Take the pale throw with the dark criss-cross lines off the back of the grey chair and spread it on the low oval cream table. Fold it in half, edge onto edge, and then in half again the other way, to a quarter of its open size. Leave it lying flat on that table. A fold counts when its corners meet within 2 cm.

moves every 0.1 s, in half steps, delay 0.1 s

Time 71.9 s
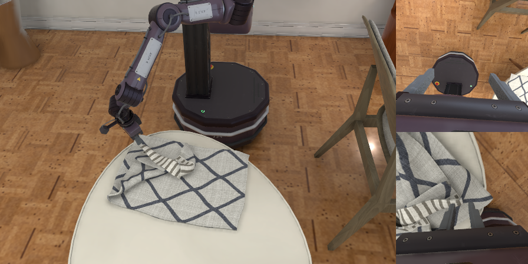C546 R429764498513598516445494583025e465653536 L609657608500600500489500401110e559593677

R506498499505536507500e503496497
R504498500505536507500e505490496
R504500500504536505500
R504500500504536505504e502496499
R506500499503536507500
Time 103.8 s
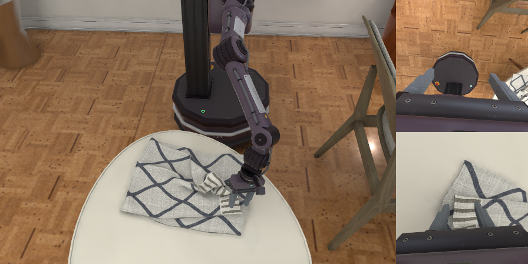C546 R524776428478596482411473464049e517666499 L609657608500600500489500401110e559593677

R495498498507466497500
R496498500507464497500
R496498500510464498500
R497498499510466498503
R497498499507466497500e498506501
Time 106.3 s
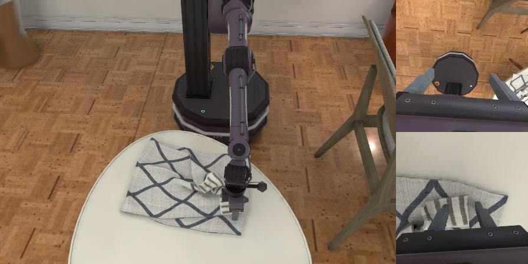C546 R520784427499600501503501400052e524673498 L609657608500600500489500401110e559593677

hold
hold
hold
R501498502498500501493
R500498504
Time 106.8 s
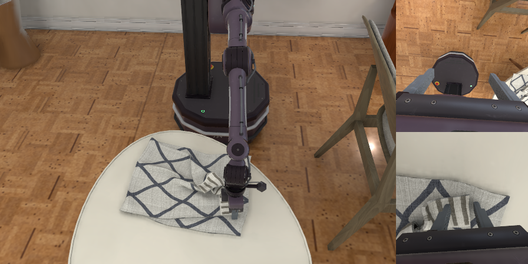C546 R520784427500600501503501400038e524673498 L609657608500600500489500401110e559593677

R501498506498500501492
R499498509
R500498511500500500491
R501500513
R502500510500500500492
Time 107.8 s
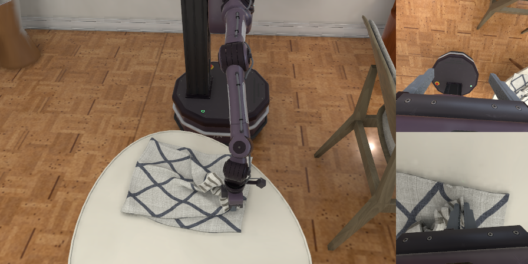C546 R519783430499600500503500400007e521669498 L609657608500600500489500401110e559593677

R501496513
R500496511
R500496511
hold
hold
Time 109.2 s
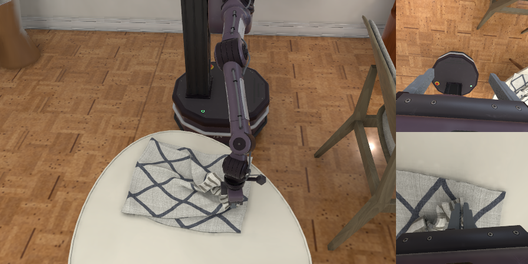C546 R519778428500600499502499400004e519667498 L609657608500600500489500401110e559593677

R497498458486504502500
R498502455483504501500
R498502455483504501500
R496500456483504501500
R498500460483502501500
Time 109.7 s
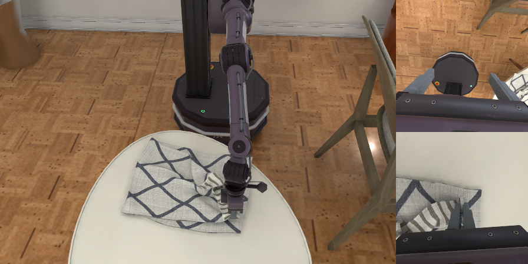C546 R519778416498599486499486401004e523673498 L609657608500600500489500401110e559593677

R499498477489502500500
hold
R501496502497500499500
hold
hold
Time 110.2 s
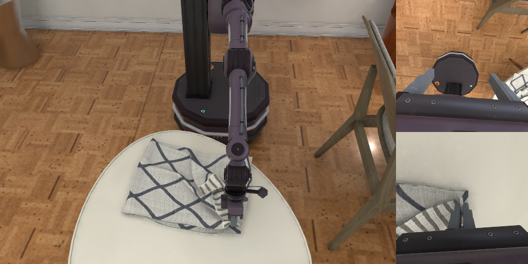C546 R518779411498598479498479402004e524675498 L609657608500600500489500401110e559593677

hold
hold
R500496504
hold
R502494504
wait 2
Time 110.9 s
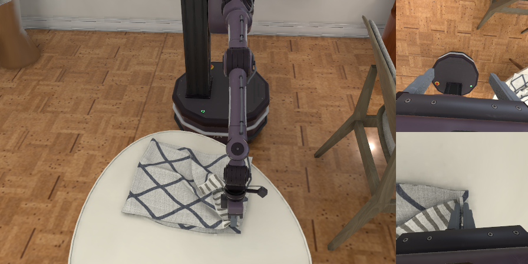C546 R519778411498598479498479402004e524674498 L609657608500600500489500401110e559593677

hold
hold
R500512496494500501500
R499524487489500500510
R498518490491500499505
R498502494497500499512
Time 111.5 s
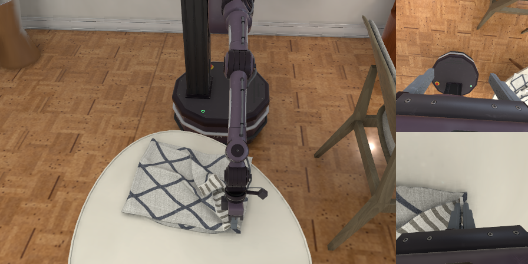C546 R518782409497597475498475403004e525679499 L609657608500600500489500401110e559593677

R500494496
R500494496498500501515
R502494495
R502490495
R499474498
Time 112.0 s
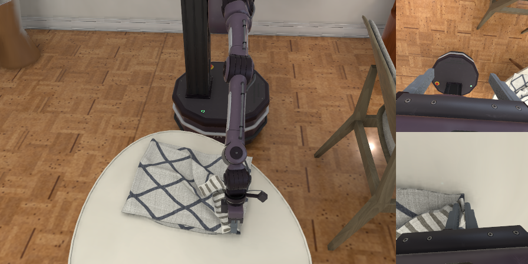C546 R518782407497597474498474403023e525684500 L609657608500600500489500401110e559593677

R500454500
R496444506
R490446522502498499500
R479448542509494501509e446436501
R464462574518488501500e443430509
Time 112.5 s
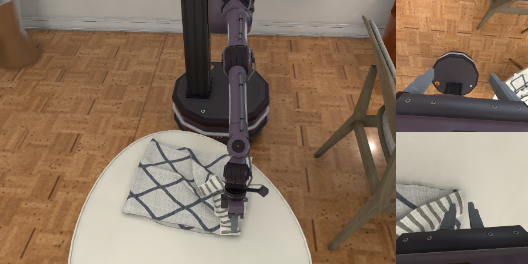C546 R517771408498597474498474403023e518667498 L609657608500600500489500401110e559593677

R454474587520482500516
R450484593522482500500
R447488594522482501513
R445488595522482501500
R451490584520484500500
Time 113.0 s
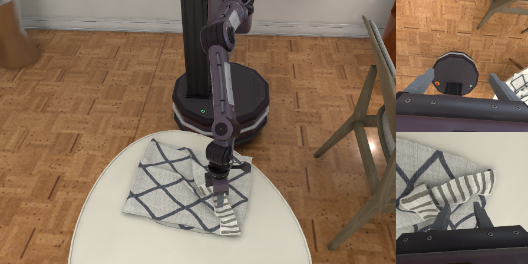C546 R504765432499600493515493401046e505649503 L609657608500600500489500401110e559593677

R472494547
R493496514504498500500
hold
hold
hold
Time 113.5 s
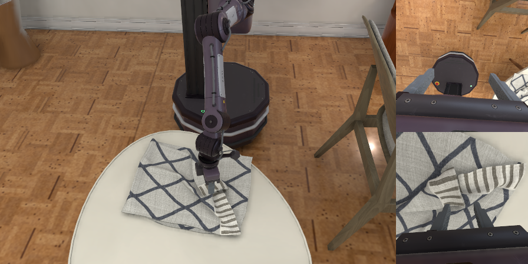C546 R499764441499600500520500402046e504647505 L609657608500600500489500401110e559593677

hold
R498500501
R497500499
hold
hold
R493512505500490500500
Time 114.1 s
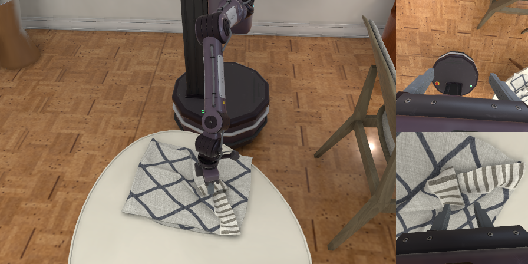C546 R498765440499600500520500402046e504647504 L609657608500600500489500401110e559593677

R489524509500480500500
R487526510500478500500
R487524510499480498500
R492514506499488498500
hold
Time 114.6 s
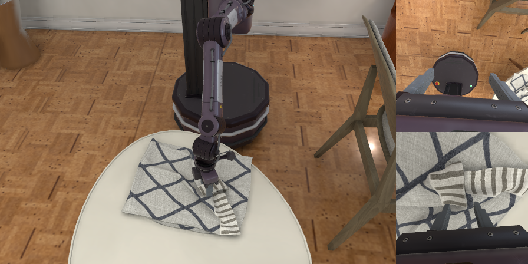C546 R496771442500600500536500407046e505650503 L609657608500600500489500401110e559593677

hold
hold
R513506505506500504500
R525514509511500506500
R524520510510500502500
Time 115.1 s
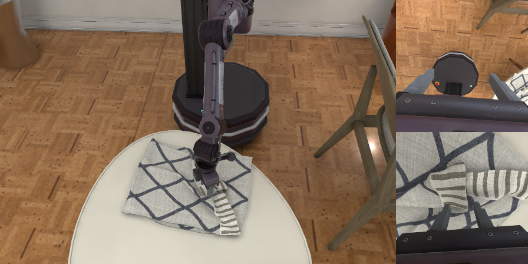C546 R499773443498600505537505407046e508652502 L609657608500600500489500401110e559593677

R511524506
R506528504
R503526501
R500514500
hold
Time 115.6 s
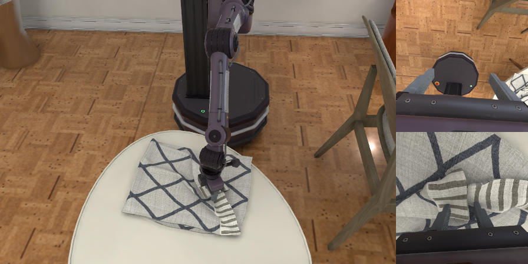C546 R500779443497600506536507407046e510658500 L609657608500600500489500401110e559592677

R502502504
hold
R502500504503498501460
R502500504503498501460
R502500504500500500460
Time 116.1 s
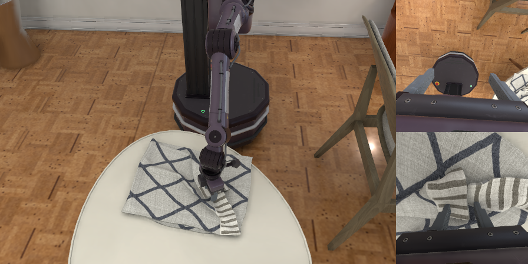C546 R500779443497600507537507407046e511658500 L609657608500600500489500401110e559593677

R502500504
R502500504502500499460
R501498502500500500490
R500498500500500500493
hold
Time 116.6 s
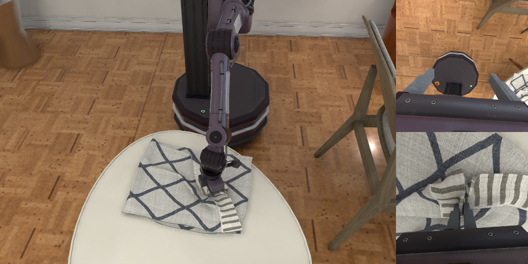C546 R500780443497600507537508407006e511658500 L609657608500600500489500401110e559593677

R501498502
hold
hold
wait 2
R499490503
R499482503
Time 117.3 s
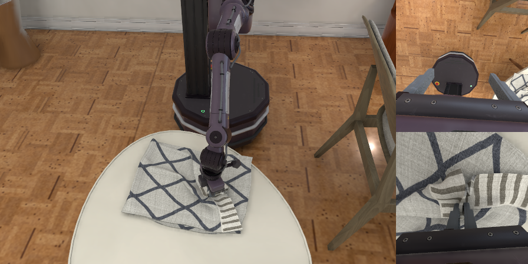C546 R500780444497600507537508407007e511658500 L609657608500600500489500401110e559593677

R498478501
R500478500
hold
hold
hold
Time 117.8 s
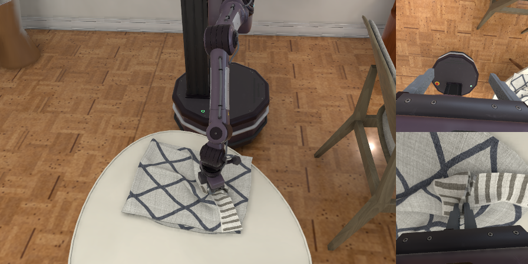C546 R500776444497600507537508407007e510655501 L609657608500600500489500401110e559593677

hold
R522496510500514500500
R545496518502530499500e494500502
R552498519503536501500e494504502
R554500519503534501500
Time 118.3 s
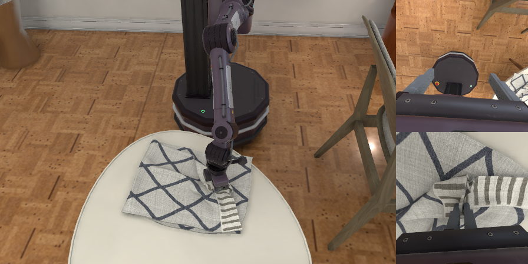C546 R508776446498600508519509402007e509654501 L609657608500600500489500401110e559593677

R552498521504534498500
R549498518504532498500
R529498512503520501500
R509498505
R501498502
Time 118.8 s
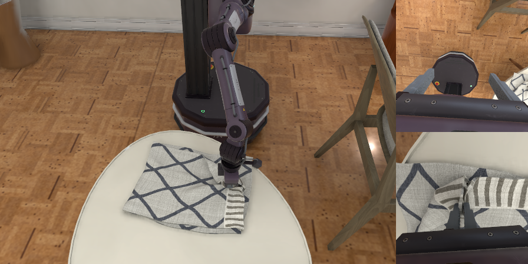C546 R518776450500599511498511401007e509655501 L609657608500600500489500401110e559593677

R501498502499500498500
hold
hold
R496508495
R494516492
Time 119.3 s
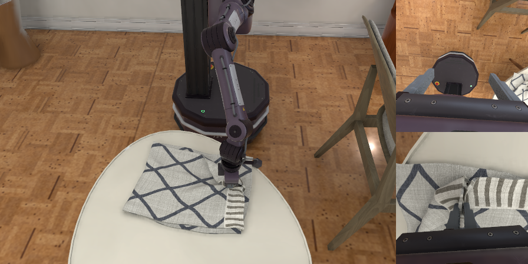C546 R517776449500599511498511401007e509655501 L609657608500600500489500401110e559593677

R496520491
R496518491500500500513
R498510494
hold
hold
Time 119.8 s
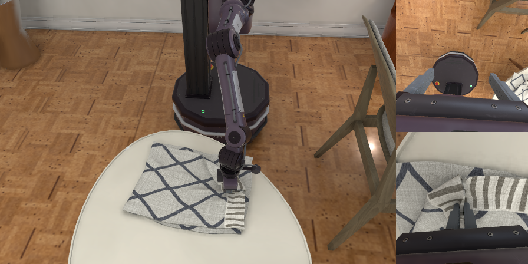C546 R517780447500599511498511401007e512659500 L609657608500600500489500401110e559593677

hold
hold
hold
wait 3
R496494502498500501490
R494490501498500501490
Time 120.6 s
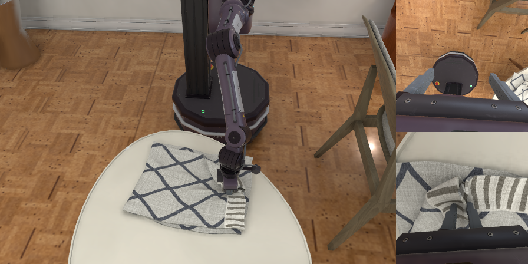C546 R517780447500599511498511401020e511659500 L609657608500600500489500401110e559593677

R494492496500500500490
R497496493
hold
R499498498500500500495
R499498498500500500495
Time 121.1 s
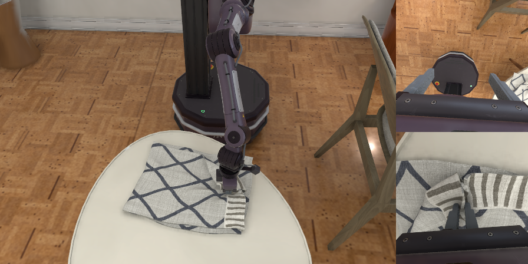C546 R516779446500599511498511401011e512659500 L609657608500600500489500401110e559593677

R498498501500500500495
hold
hold
hold
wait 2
R507484506502506499500
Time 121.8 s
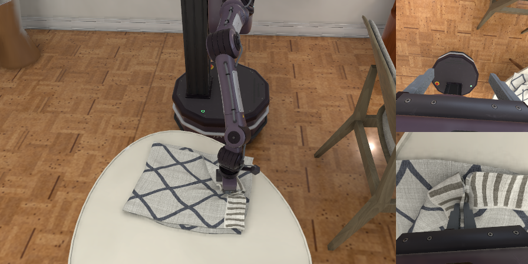C546 R516779446500599511498511401006e512659500 L609657608500600500489500401110e559593677

R514468512506514499500
R514462513508516499490
R513464514508514499500
R508478509506510499500
hold
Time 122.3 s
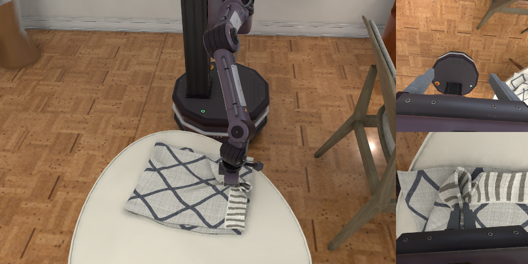C546 R519771449502599517486517403006e510655501 L609657608500600500489500401110e559593677

R501498502
hold
hold
hold
R501498502499500498509
hold
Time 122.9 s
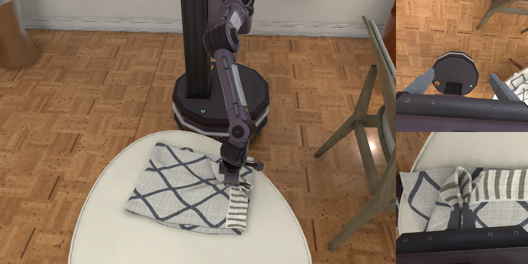C546 R519771449502598517486517403005e510655501 L609657608500600500489500401110e559593677

hold
hold
R498498501500500500509
hold
R500498500500500500509
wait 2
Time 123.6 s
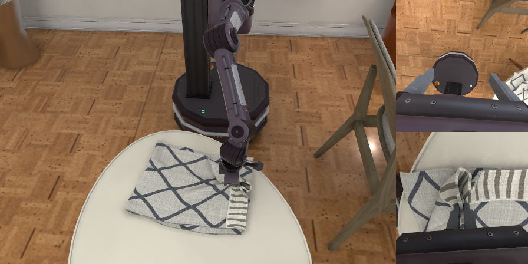C546 R519771449502598517486517403007e510655501 L609657608500600500489500401110e559593677

hold
hold
R492506501500500500517
R485512500
R487508501
R496502500
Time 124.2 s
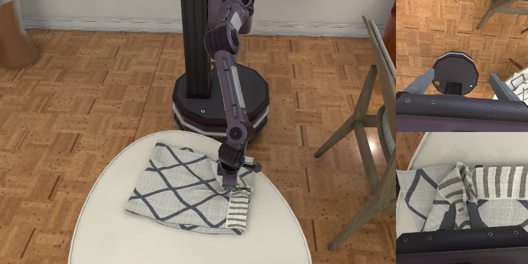C546 R517773449502598517486518403024e511657500 L609657608500600500489500401110e559593677

hold
hold
hold
R496494502500500500476
hold
R496494502
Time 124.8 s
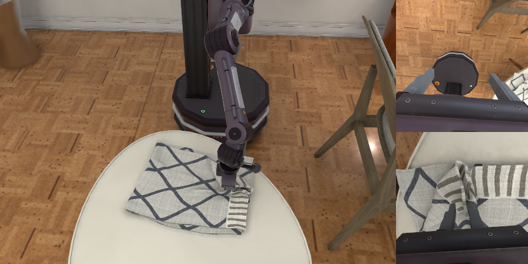C546 R517773448502598517486518403022e511656501 L609657608500600500489500401110e559593677

R498496501
hold
hold
hold
R509492516502512499500
R518486532504526498500
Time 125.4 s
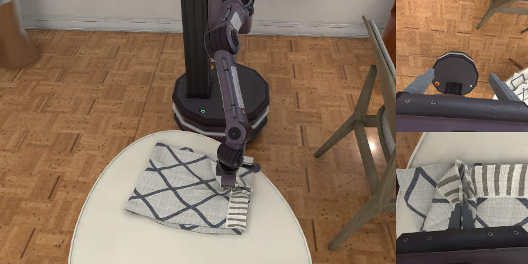C546 R517773449502598518484518403003e510656501 L609657608500600500489500401110e559593677

R522484536504530498500e470488511
R519486535504526498500
R511490521504516498500
R503496507502506499500
hold
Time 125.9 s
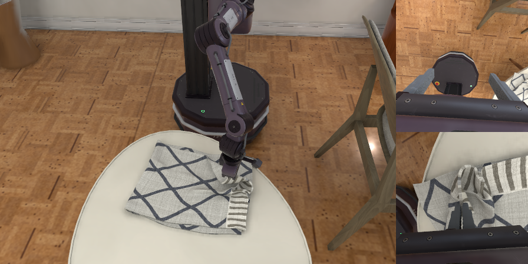C546 R522770456507598520465521409003e504653503 L609657608500600500489500401110e559593677

hold
hold
Re510494498
Re518486497
R498498501e522488495
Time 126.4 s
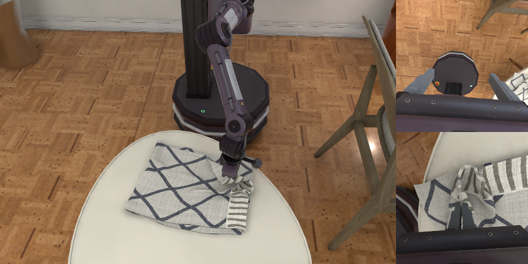C546 R521770456507598520465521409003e506651503 L609657608500600500489500401110e559593677

Re523484497
Re523486497
Re523488497
Re523490497
Re523492497
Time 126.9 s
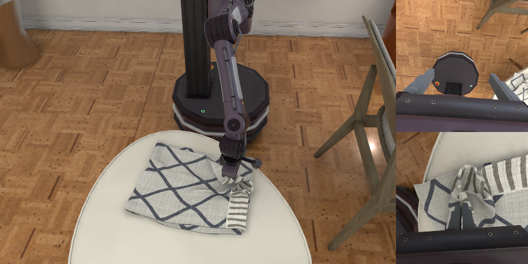C546 R521770456507598520465521409003e512647502 L609657608500600500489500401110e559593677

Re523494497
Re524496496
Re524498496
Re524500496
Re524500496
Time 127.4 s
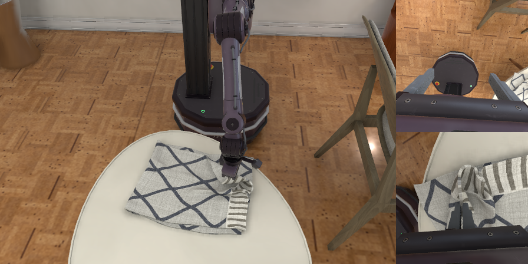C546 R522770456507598520465521409003e518645501 L609657608500600500489500401110e559593677

Re524502496
Re523504497
Re521504498
R502496506499506503500e523498499
R511494517497518512500
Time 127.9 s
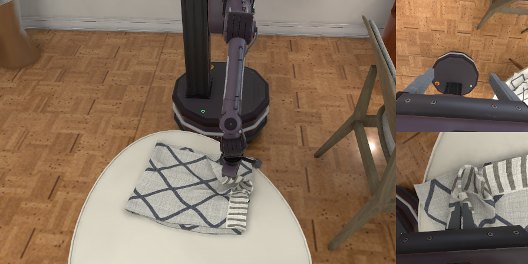C546 R522770457507598520463521410003e525644501 L609657608500600500489500401110e559593677

R517492525495526519500
R517492530494526522500
R515492531496526521500
R516492528496528521500
R516494528494528522500
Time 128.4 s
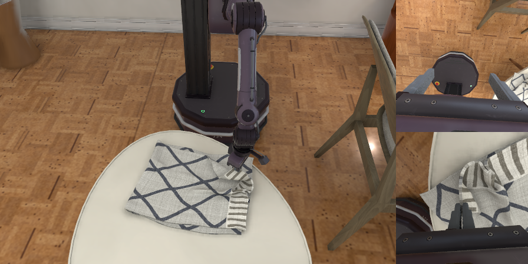C546 R527768464492598515438507422003e531637503 L609657608500600500489500401110e559593677

R517496530496528521500
R517496530496526521500
R515500531496526521500
R514502529496528521500
R515504531496528521500
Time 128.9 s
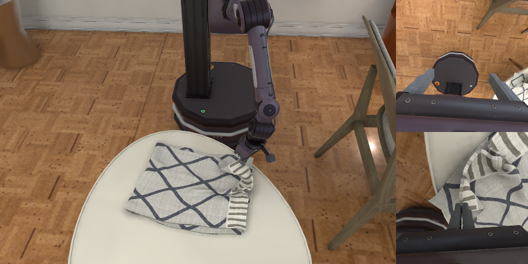C546 R531768472475596516420489441003e535636504 L609657608500600500489500401110e559593677

R515506531494526522500
R514508529494526522500
R512510529496528521500
R513512531496528521500
R515514531496528521500
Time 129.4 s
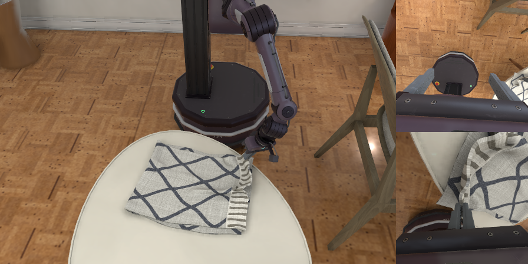C546 R536771480461590520412469464003e539644501 L609657608500600500489500401110e559593677

R513514531496526521500
R513512531494526522500
R513512531494528522500
R511510526496522517500
R506504515499510507500
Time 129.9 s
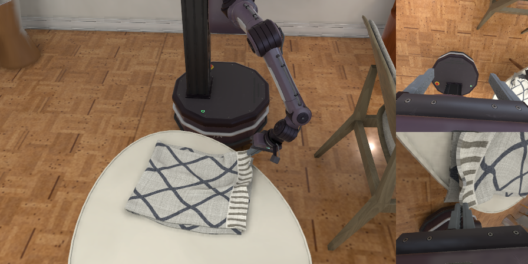C546 R539776488449582527414450487003e545655500 L609657608500600500489500401110e559593677

R502498504
hold
hold
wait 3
R500510500498502496500
R501522497498504490500
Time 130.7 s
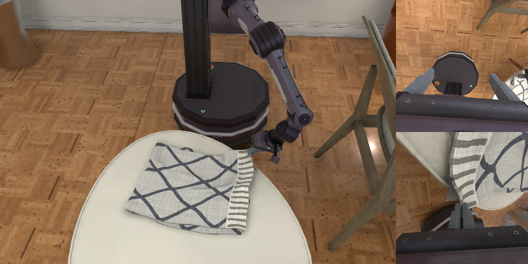C546 R540776488449582528414451488003e545656500 L609657608500600500489500401110e559593677

R499526494497504488500
R500524496495502489500
R501514497
R500504500498500496500
hold
